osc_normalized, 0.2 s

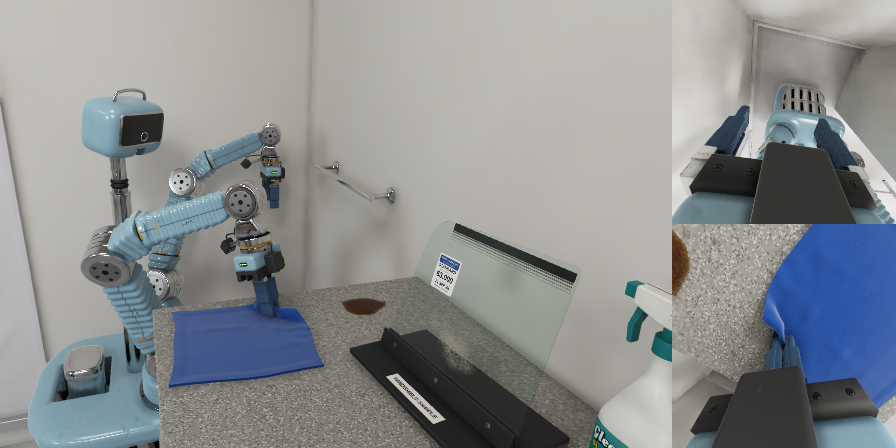R 248 -496 927, 17 -20 -97, -75 -66 0, 6. L 424 203 960, 0 0 -100, 0 -100 0, 94. Camera 31 -1350 1382, 36 88 -30, 93 -37 4

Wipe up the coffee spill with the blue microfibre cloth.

[-0.007, -0.008, 0.000, 0.000, -0.005, 0.001, 0.88, 0.000, 0.003, -0.001, 0.000, 0.000, 0.000, -1.00]
